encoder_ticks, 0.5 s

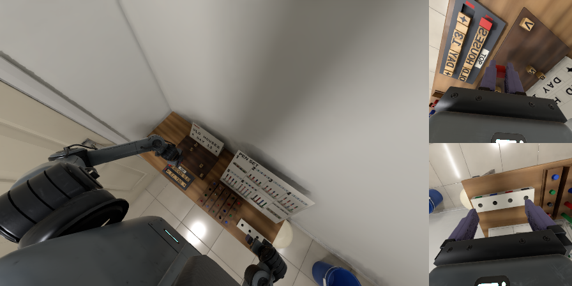R joints -46 -6 2 125 13 -78 -18, 160 -259 139, 0 0 -100, 0 100 0, 94. L joints -18 50 -22 105 -51 -49 18, 252 346 92, 7 3 -100, 94 34 7, 21. Torso joints 663. Base. Head 37 69. Camera 205 34 971, 29 22 -93, 60 -80 0
1520,1976,2075,3470,2191,1160,1838,94,1846,2616,1802,3244,1469,1492,2248,21,663,0,0,2048,2469,2831

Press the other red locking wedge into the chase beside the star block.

1520,1977,2075,3471,2191,1160,1838,94,1605,2787,1736,3267,1906,1671,1882,12,663,0,0,2048,2468,2831
